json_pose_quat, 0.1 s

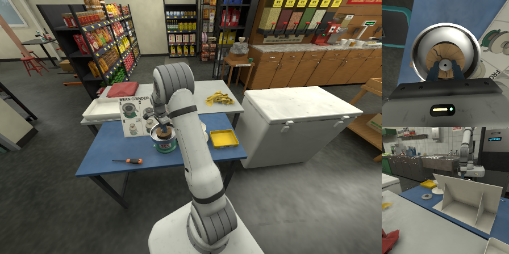R 621 -29 957, 0 0 -100, 98 17 0, 31. Camera -3 110 1558, 64 -35 -68, -48 -88 0
{"arm": {"position": [0.621, -0.029, 0.957], "rotation": [0.001, 0.643, 0.766, 0.000], "gripper": 0.031}}

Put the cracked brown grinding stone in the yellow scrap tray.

{"arm": {"position": [0.621, -0.028, 0.960], "rotation": [0.000, 0.643, 0.766, 0.000], "gripper": 0.000}}
